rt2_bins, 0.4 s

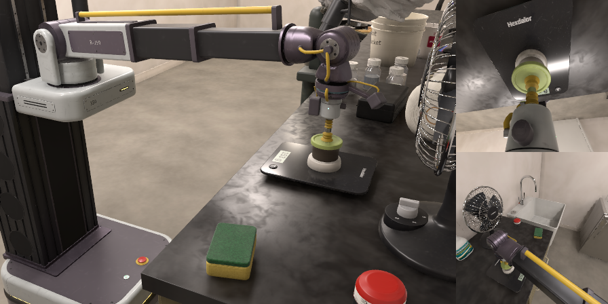R 889 -172 78, 0 0 -100, 0 -100 0, 40. Camera 1052 -1007 446, -38 82 -43, 91 42 1

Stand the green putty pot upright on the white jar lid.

0 128 128 136 128 128 128 0
